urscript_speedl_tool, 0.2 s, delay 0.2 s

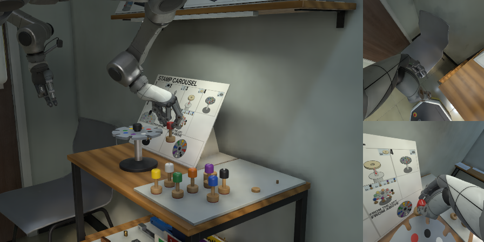R -43 291 1267, 18 94 29, 91 -5 -40, 16, tips 16 35 134, 26 68 135, 7 68 135, -11 46 60. L -469 238 1435, 37 86 -34, 37 -47 -80, 49, tips 13 -18 134, 26 -84 136, 7 -84 136, -11 -43 72. Base. Camera 1238, 0 22 98, 100 1 0

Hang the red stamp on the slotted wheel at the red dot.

speedl(in_tool([0.064, -0.049, 0.020, 0.05, 0.00, -0.12]), a=5) # right
rq_move(251) # right
set_thumb([0.000, 0.000, 0.000]) # right
set_index([0.000, 0.000, 0.000]) # right
set_middle([0.000, 0.000, 0.000]) # right
set_ring([0.000, 0.000, 0.000]) # right
speedl(in_tool([0.000, 0.000, 0.000, 0.00, 0.00, 0.00]), a=5) # left
rq_move(135) # left
set_thumb([0.000, 0.000, 0.000]) # left
set_index([0.000, 0.000, 0.000]) # left
set_middle([0.000, 0.000, 0.000]) # left
set_ring([0.000, 0.000, 0.000]) # left
set_base([0.000, 0.000, 0.00])
